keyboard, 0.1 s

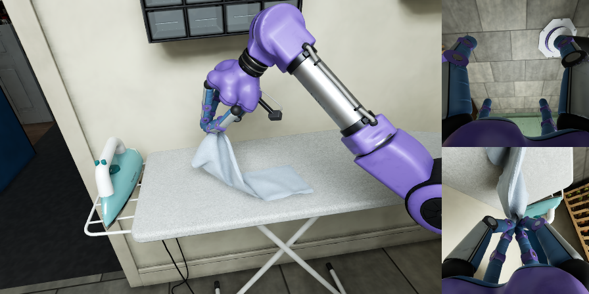R -51 288 588, -56 79 25, -82 -48 -30, 0, tips 0 -11 177, 12 3 178, 0 7 182, -9 -3 181. L -191 277 -96, 0 100 0, 65 0 76, 195, tips 0 110 179, 110 0 179, 0 -110 179, -110 0 179. Camera 1357, -4 52 85, 100 7 0

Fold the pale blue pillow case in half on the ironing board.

R> d3 r2 w3 e1 thumb 0 -4 4 index 6 0 7 middle 0 7 9 ring -6 0 8
